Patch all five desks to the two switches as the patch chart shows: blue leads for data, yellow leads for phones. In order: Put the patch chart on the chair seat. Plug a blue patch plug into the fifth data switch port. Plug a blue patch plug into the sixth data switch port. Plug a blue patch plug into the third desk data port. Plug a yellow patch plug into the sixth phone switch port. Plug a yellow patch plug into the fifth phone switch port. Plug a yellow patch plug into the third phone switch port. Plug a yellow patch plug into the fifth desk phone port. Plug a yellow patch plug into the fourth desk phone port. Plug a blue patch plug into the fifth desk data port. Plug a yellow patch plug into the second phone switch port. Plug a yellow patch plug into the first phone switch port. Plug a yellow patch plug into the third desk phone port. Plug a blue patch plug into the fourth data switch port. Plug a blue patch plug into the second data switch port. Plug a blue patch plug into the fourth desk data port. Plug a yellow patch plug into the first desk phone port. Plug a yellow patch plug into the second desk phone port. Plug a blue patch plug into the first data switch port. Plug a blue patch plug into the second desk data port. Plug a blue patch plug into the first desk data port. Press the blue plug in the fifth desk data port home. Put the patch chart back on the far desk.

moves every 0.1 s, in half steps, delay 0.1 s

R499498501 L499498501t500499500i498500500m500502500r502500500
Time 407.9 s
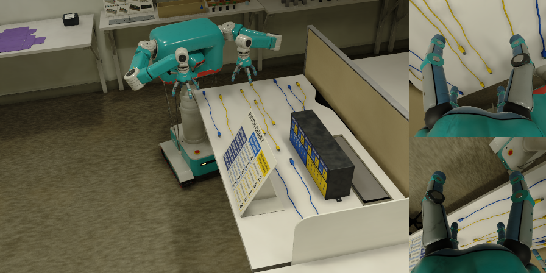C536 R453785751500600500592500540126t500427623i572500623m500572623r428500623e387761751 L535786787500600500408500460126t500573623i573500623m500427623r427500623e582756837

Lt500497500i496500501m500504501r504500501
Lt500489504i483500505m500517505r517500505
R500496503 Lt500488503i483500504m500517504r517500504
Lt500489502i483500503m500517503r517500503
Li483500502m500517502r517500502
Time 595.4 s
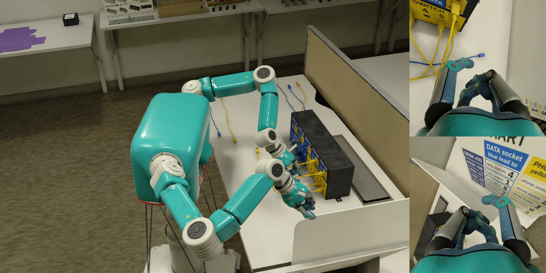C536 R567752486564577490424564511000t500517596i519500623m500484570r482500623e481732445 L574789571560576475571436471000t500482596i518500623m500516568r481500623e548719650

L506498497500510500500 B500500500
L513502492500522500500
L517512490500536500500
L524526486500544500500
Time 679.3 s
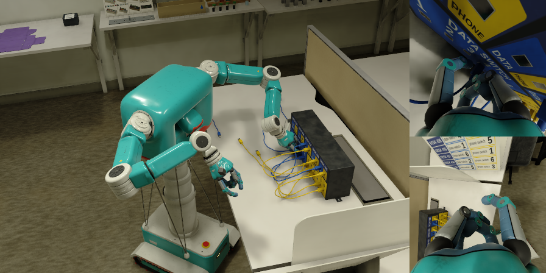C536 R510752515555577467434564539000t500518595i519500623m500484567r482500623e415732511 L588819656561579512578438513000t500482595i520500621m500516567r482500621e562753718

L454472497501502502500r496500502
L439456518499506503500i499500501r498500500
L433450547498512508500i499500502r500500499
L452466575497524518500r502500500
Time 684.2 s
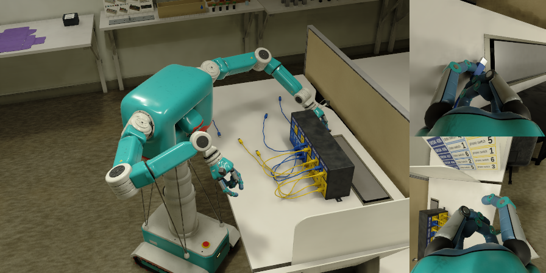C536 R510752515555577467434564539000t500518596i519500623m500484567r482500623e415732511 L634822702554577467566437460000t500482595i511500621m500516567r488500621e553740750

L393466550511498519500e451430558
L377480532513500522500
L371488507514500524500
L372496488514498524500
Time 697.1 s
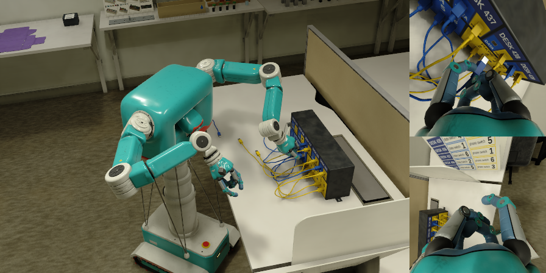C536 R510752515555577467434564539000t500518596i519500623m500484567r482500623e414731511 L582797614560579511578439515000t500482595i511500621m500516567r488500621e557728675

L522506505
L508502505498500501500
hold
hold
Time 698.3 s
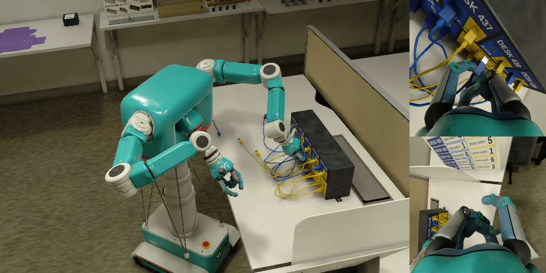C536 R510752515555577467434564539000t500518595i519500623m500484567r482500623e415731511 L586799615560580510578439515000t500482595i511500621m500516567r488500621e558729676

L508496505500504496500
L517494509498508492500
L519494508
L515496502
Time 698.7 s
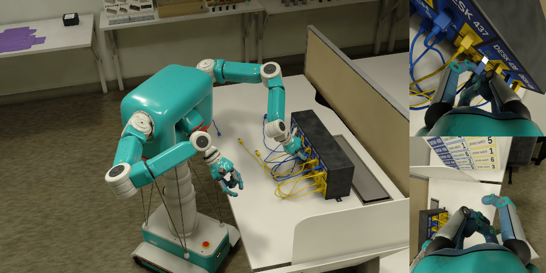C536 R510752515555577467434564539000t500518596i519500623m500484567r482500623e415731511 L589798616563578507577437513000t500482596i511500621m500516567r488500621e558729678

L512498500
L508496502
L507496503
L505496501
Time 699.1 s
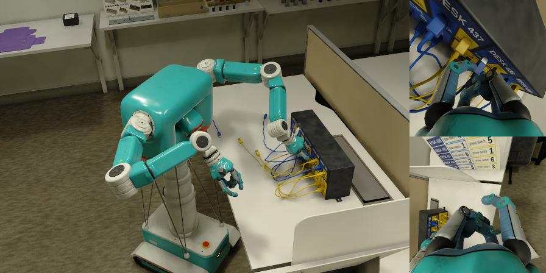C536 R510752515555577467434564539000t500518596i519500623m500484567r482500623e415731511 L591798616563578507577437513000t500482595i511500621m500516567r488500621e559729679

hold
hold
hold
L504496502
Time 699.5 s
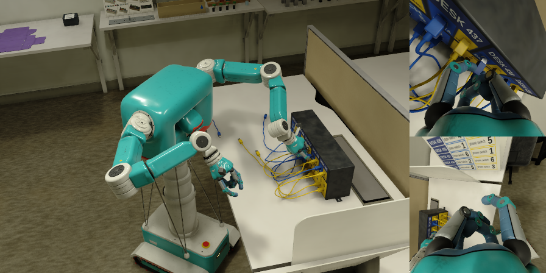C536 R510752515555577467434564539000t500518596i519500623m500484567r482500623e414732511 L592799616563578507577437513000t500482595i511500621m500516567r488500621e559729679

L508496502
L511496503
L511496503
L512496504
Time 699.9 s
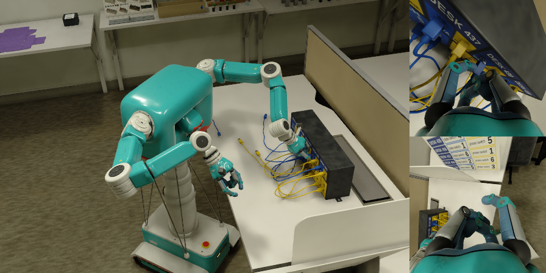C536 R510752515555577467434564539000t500518596i519500623m500484567r482500623e414732511 L593799616563578507577437513000t500482596i511500620m500516567r488500621e559729679

L515496505
L517498506
L520498507
L520498507
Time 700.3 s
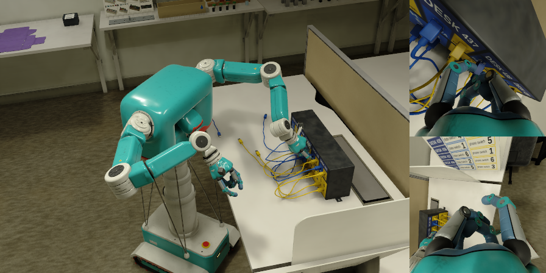C536 R509752515555577467434564539000t500518595i519500623m500484567r482500623e414732511 L594798616562578507577437513000t500482595i511500620m500516567r488500621e559729679

hold
L507496503
L498496501
hold
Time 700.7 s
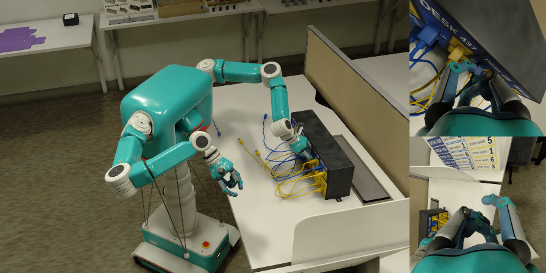C536 R510752515555577467434564539000t500518596i519500623m500484567r482500623e414732511 L595798616562578507577437513000t500482596i511500620m500516567r488500621e559729680

hold
hold
Li507500499r493500499
hold
Li507500499r493500499
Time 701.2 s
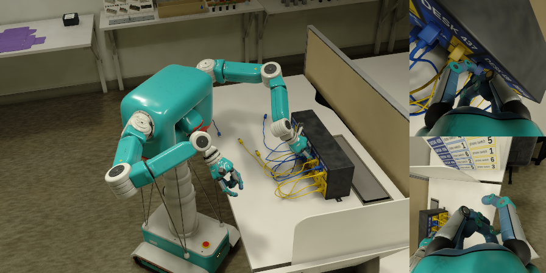C536 R510752515555577467434564539000t500518596i519500623m500484567r482500623e415732511 L595798616563578507577437513000t500482595i512500620m500516567r487500621e559729679

Li508500501r492500501
Li503500502r497500502
Li499500502r501500502
Li493500501r507500501
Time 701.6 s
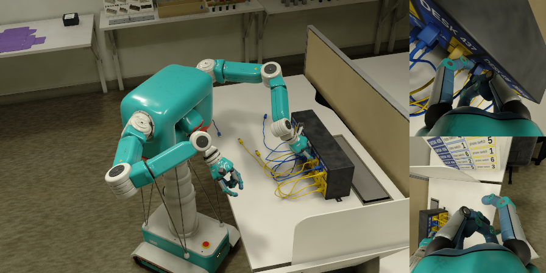C536 R510752515555577467434564539000t500518596i519500623m500484567r482500623e415731511 L595798616563578507576437513000t500482595i520500620m500516567r480500620e559729680

Li493500501r507500501
L498496501i498500501r504500501
Li502500501r499500501
Li504500501r497500501
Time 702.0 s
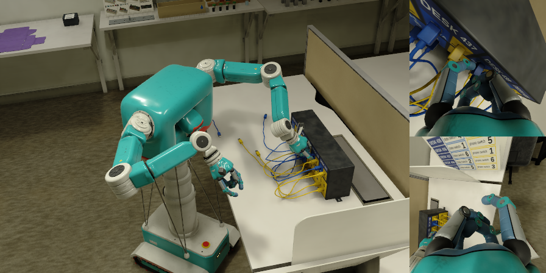C536 R510752515555577467434564539000t500518596i519500623m500484567r482500623e415732511 L595798616563578507577437513000t500482596i514500622m500516567r485500622e559729680

hold
L495494499
L475484497
L453470496r499500500
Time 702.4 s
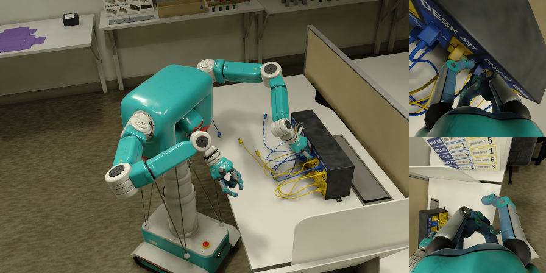C536 R510752515555577467434564539000t500518595i519500623m500484567r482500623e415731511 L595798616563578507577437513000t500482595i518500623m500516567r483500623e559729680

L441446507502508499500
L443428529502516499500
L479414562500526500500m500500508
L514408585500536500500e512430628
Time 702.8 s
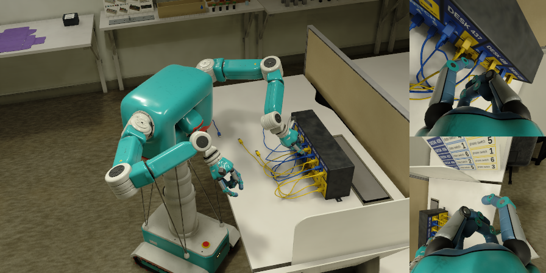C536 R510752515555577467434564539000t500518596i519500623m500484567r482500623e415731511 L583788618564577504577436508000t500482596i518500623m500516567r482500623e559721683

L528402590502540499500e500432644
L525400585502542499500e484442645
L527400584502544499500
L530408589503542501500
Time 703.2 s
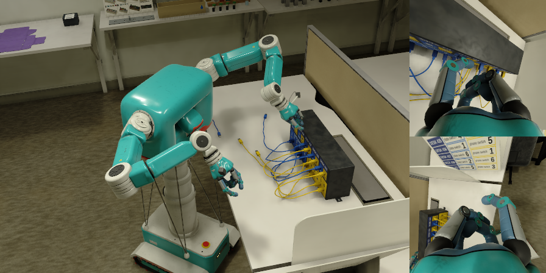C536 R510752515555577467434564539000t500518596i519500623m500484567r482500623e414731511 L588767636563577486575436485000t500482595i518500623m500516567r482500623e559707713

L531432586502536499500
L530460578502530499500
L525482562502520499500
L520494544502512499500
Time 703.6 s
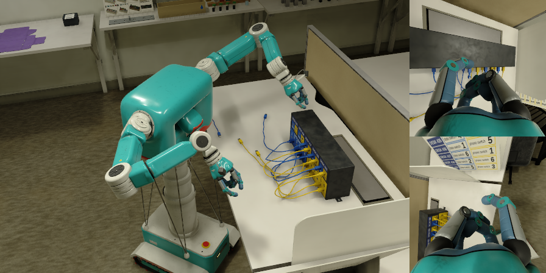C536 R510752515555577467434564539000t500518595i519500623m500484567r482500623e414731511 L594753653557577470568436464000t500482595i518500623m500516567r482500623e551705740

L510498524500506500500
hold
hold
hold
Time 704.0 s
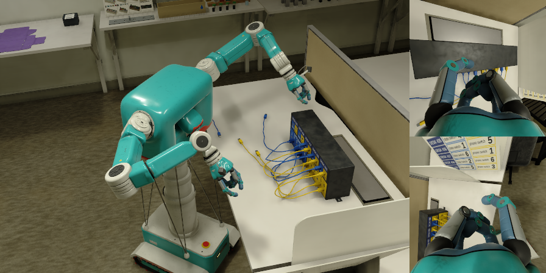C536 R510752515555577467434564539000t500518596i519500623m500484567r482500623e414731511 L597753659555577467566436461000t500482596i518500623m500516567r482500623e548706747

hold
hold
B500500495
B500500486
B500500474
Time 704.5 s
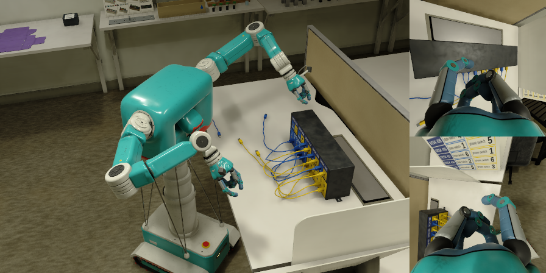C536 R509752515555577466434564540000t500518595i519500623m500484567r482500623e414731511 L597753659555577467566436460000t500482595i518500623m500516567r482500623e548706746

R496496500 L497496499 B500499463
B500498454
R499498498 B500497446
R497498500 L499498498 B500495439
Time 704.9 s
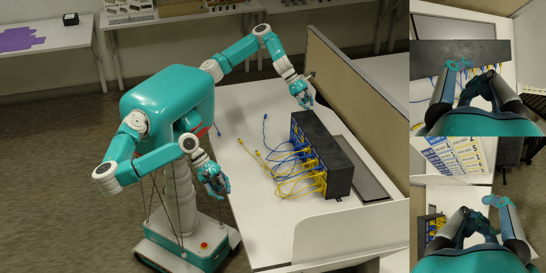C536 R495752510551577461439564546000t500518596i519500623m500484567r482500623e400731515 L597753644551577461561436454000t500482596i518500623m500516567r482500623e557706736

B500494433
B500491430
B500489426
R499496499 L499498499500502500500 B500487425
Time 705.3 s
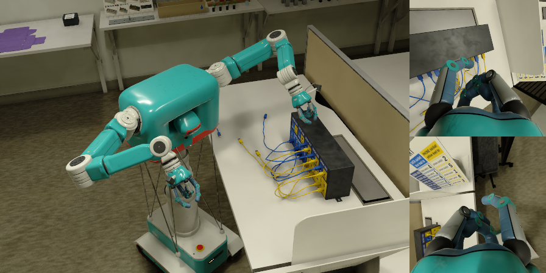C536 R467752503543577452449564557000t500518595i519500623m500484567r482500623e375731527 L593753614543577452551436443000t500482595i518500623m500516567r482500623e573706712

B500485426
L500496500 B499482427
B499479430
B498477432
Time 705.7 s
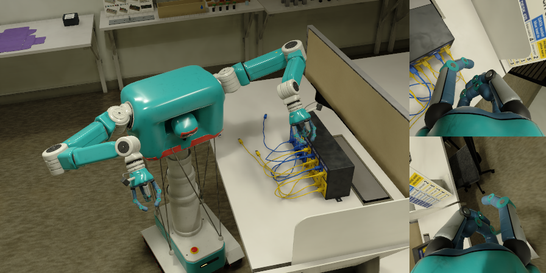C536 R432752501530577443464564568000t500518596i519500623m500484567r482500623e348731547 L581753579530577443536436432000t500482596i518500623m500516567r482500623e585706679

B498474438
B498471441
B498469450
B497467463
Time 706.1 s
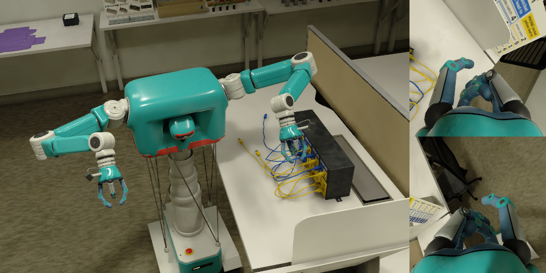C536 R402752507517577438479564574000t500518596i519500623m500484567r482500623e330731569 L564753551517577438520436426000t500482596i518500623m500516567r482500623e589706648

B496465470
R502496502 L501496504 B496464474
L499494506 B496463477
B497462486
